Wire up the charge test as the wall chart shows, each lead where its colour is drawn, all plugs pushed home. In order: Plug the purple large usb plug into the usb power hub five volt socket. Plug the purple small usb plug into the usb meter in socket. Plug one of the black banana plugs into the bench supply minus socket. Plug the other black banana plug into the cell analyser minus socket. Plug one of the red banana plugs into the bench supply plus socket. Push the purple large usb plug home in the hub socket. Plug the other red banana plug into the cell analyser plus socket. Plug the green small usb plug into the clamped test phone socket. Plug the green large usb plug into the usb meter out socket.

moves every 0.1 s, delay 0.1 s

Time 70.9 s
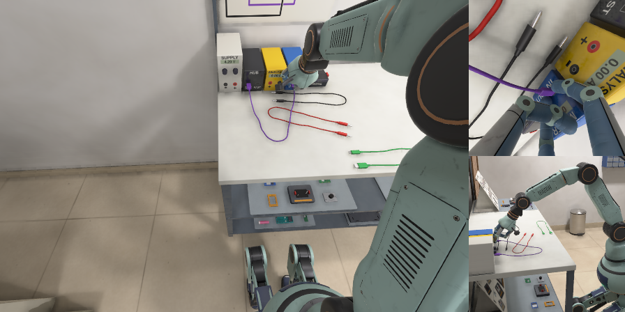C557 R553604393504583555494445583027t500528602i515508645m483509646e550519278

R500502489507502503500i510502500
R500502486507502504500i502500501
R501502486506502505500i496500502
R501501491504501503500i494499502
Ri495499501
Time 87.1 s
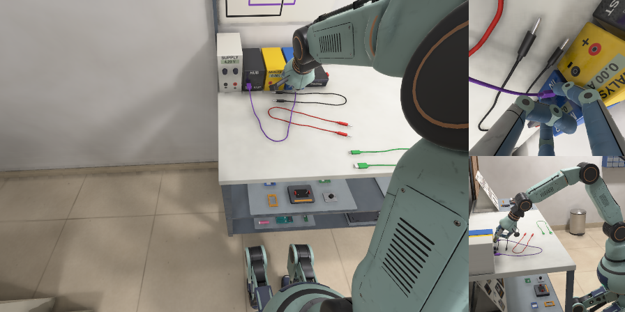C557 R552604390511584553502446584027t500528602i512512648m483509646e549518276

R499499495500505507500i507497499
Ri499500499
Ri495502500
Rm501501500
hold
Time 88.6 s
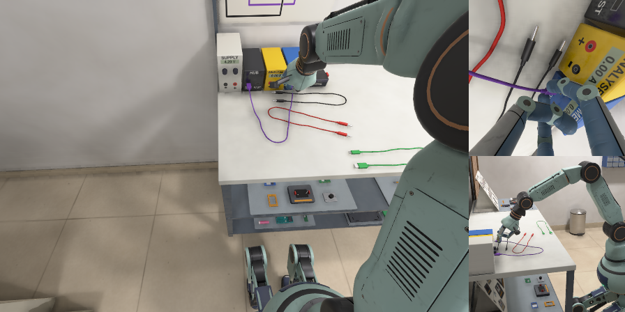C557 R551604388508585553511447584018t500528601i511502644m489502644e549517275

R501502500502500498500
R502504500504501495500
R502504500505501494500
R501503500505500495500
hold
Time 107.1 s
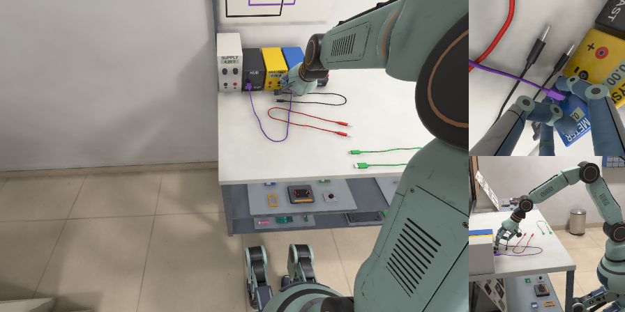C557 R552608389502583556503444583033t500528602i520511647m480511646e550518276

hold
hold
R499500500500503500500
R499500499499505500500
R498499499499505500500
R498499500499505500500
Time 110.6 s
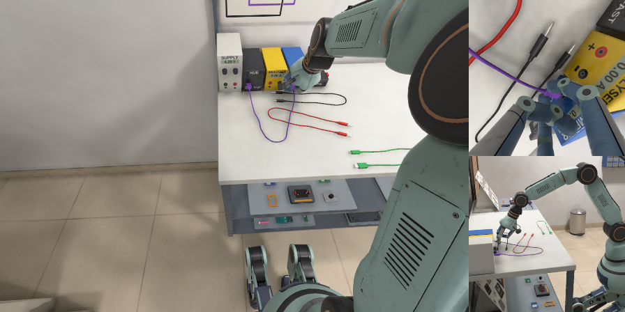C557 R553606389499588548497452588018t500528600i511502644m489502644e551519278

R500500503
hold
R500499502
hold
R500500502
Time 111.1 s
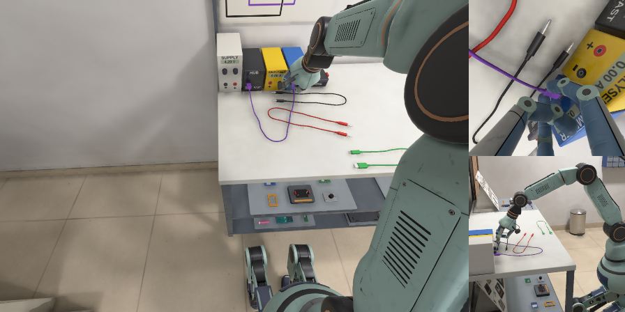C557 R553606390499588548497452588018t500528600i511502644m489502644e551520279

hold
hold
R500498501502500499500
R499497502505500497500
R499496503506500497500
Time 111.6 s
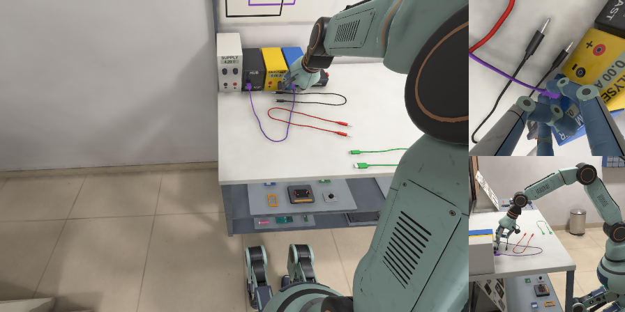C557 R553605391500586550496450586018t500528600i511501643m489501644e551519278

R499496503505499497500
R499498505503499498500
R498499506
hold
R499500503
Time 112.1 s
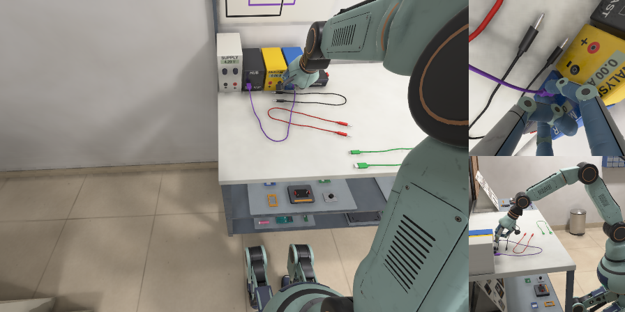C557 R552604392502584554494446584017t500528600i511500643m489499643e550519278

hold
R500501502
hold
R500501500
R500502498
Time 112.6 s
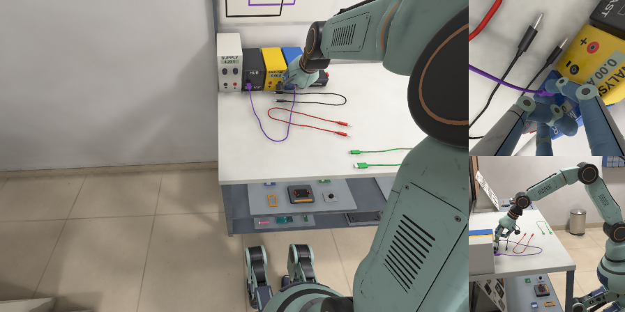C557 R552604392502584554494446584018t500528600i511500643m489499643e550519277

hold
hold
hold
Rt500499499i507504499m493504499
R500500500
Ri507504499m493504499
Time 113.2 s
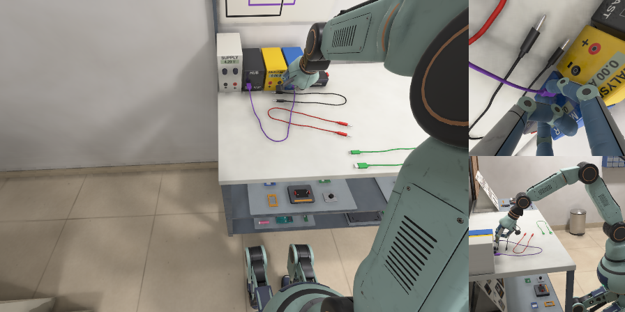C557 R552604392502584554494446584020t500528599i513502642m487501642e550519277

Rt500500501i509506501m492506501
Ri503505503m497505503
Rt500501502i499503504m501504504
Rt500501502i496501503m504502503
Rt500501502i496500501
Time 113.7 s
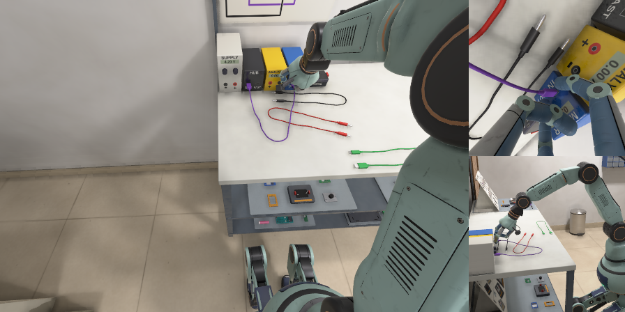C557 R552604392502584554494446584032t500528600i520509645m480508645e550519277

hold
hold
R500500494504502501500m501501500
R499500489508504502500
R499499486509505504500
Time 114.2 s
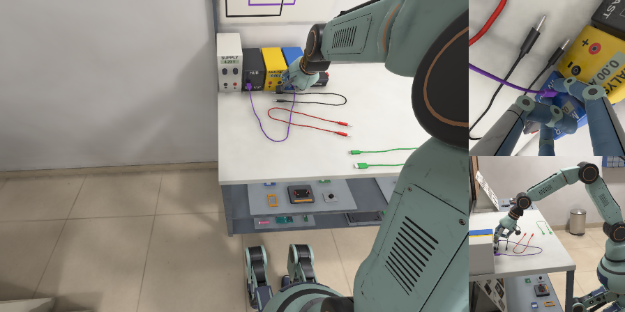C557 R552604390503582558496443582028t500529602i517509646m483509646e550516273

R499500487507504504500
R499500493504502503500
R499500498
hold
hold
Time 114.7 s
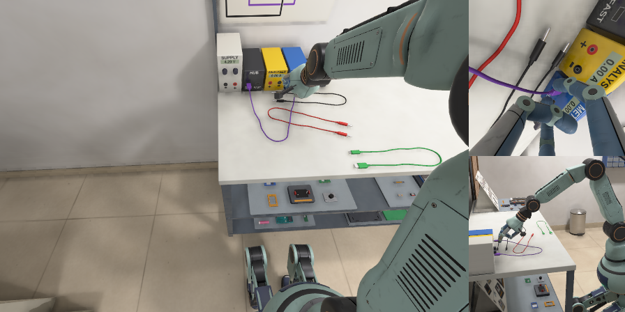C557 R552604386502576565502435576028t500529602i517509646m484510646e550514269

Ri492496501m507495501
hold
Ri492496500m507495500
Ri495497499m506497499
hold
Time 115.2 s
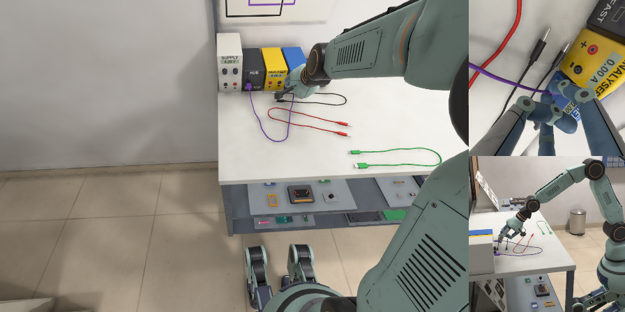C557 R552604386502576564502436576018t500529603i510505647m490505647e550514269

Ri495497498m506498498
Ri492497498m508498497
Rt500499498i490496497m510498496
Ri488496495m512498495
Rt500499498i488496493m514498493
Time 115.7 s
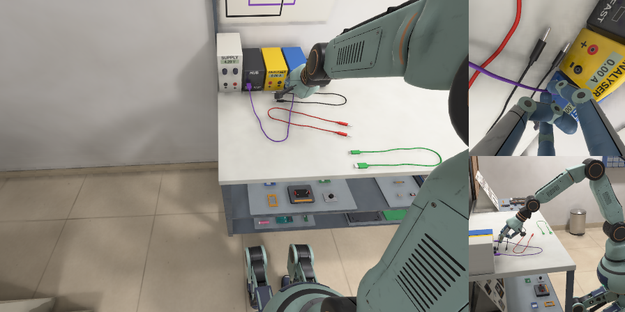C557 R552604386502576564502436576016t500528601i508504648m490504648e550514269

Ri488498493m516498492
hold
hold
R501500501
R501500503
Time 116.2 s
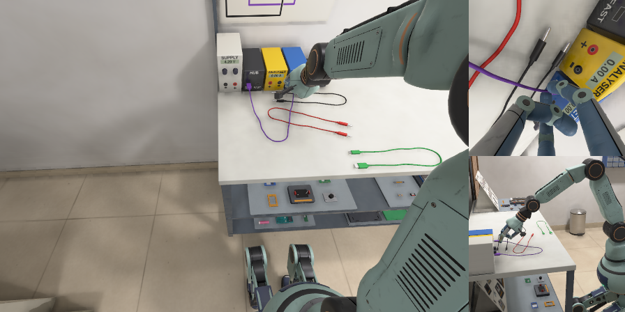C557 R552604386502576564502436576015t500527600i509504648m491503647e550514269

R501500504
R500501505t500501502i497502499m502502499
R500501504t500500499i495504498m503505499
Ri493507499m503509500
Rt500500499i491510499m505512500
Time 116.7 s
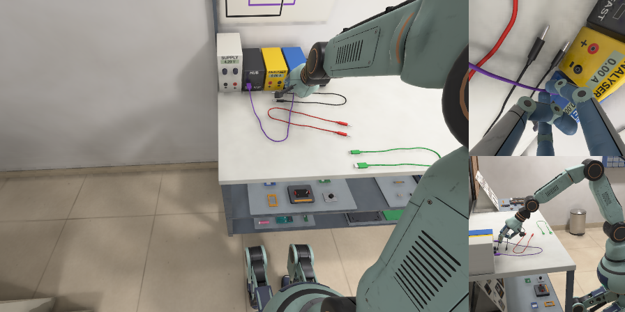C557 R552604387502577564502436577014t500528600i509501646m491501646e550515271

Ri491510499m506512500
Ri491510499m507511500
hold
hold
R502500506501499500500
R503499507501497500500
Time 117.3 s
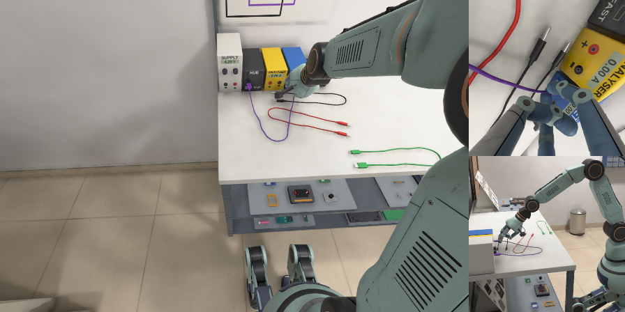C557 R552604387502577564502436577015t500528600i508504647m491504647e550515271

R503498508501496500500
R502498508
R501498510500499500500
R501499511
hold
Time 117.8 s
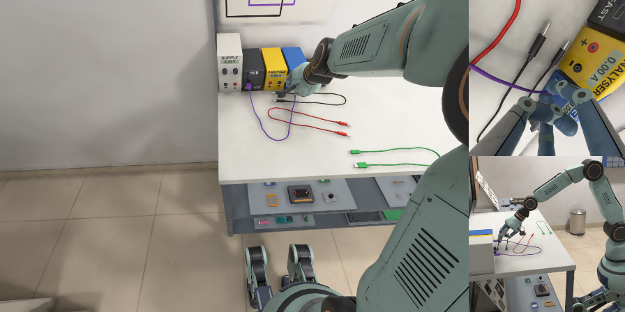C557 R553604389498577564499436577014t500528600i508502647m491502647e551515272

Ri498505500m504503500
Rt500500501i496508500m505506500
Ri495511500m507509501
Rt500500502i495513501m506512501
R500501505m505513502
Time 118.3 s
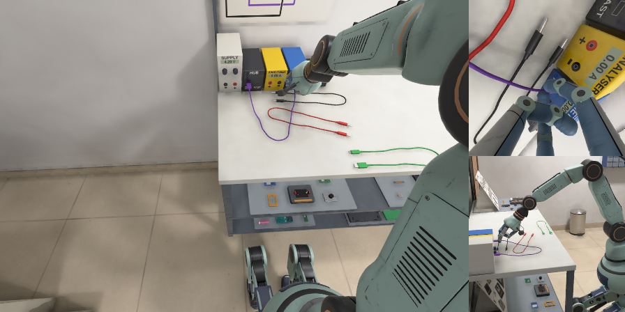C557 R553603389499577564499436577014t500528601i510499646m492499646e551516272

R501502501i495513502m504514502
R501502497
hold
Rt500500498i496499498m501498498
Ri493497496m501496497
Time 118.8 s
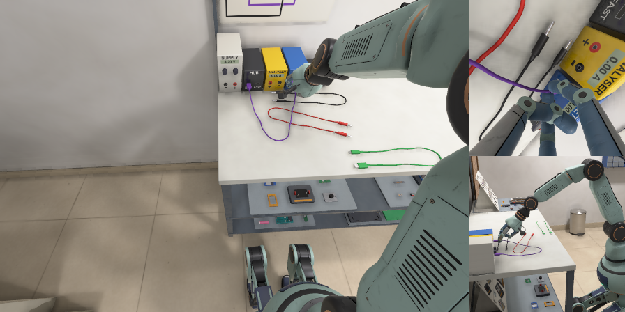C557 R553604387499577564499436577017t500528602i510505648m492506648e551515271

Rt500500499i491497494m500495497
Ri489499493m502496496
Rt500500501i487501493m504498496
Rt500500502i502506499m493504500
R501500499i505507500m493505500
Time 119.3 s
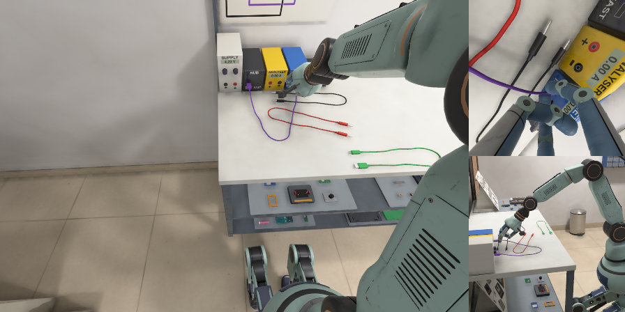C557 R553604388499577564499436577015t500528601i508502645m489503646e551515271

Ri506507500m493506500
Rt500500498i510507502m497502501
Ri511505503m501500501
Ri508500504m503498501
Ri499497501m503499500
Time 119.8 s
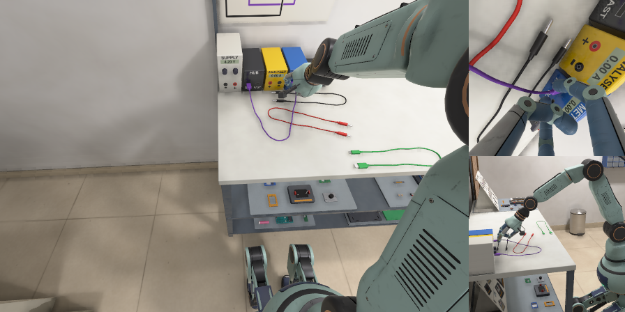C557 R553604388499577564499436577030t500528600i520510647m484507647e551515271

Ri493497499m502500500
Rt500500501
Rm501501500
Rt500500502i498500500
hold
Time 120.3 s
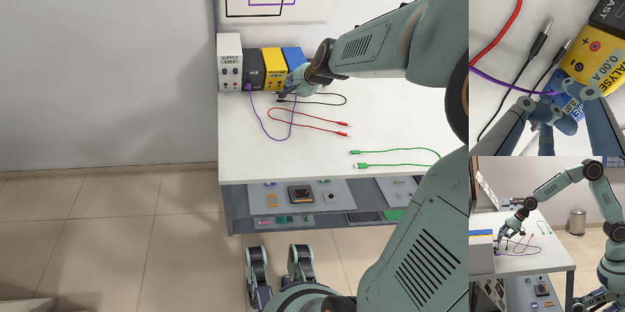C557 R553604388499577564499436577024t500528602i514508647m486508647e551515271

Ri499500500
R500497499
R500491498
R500484495498500500500
R501478491494500499500
R501477490491500499500
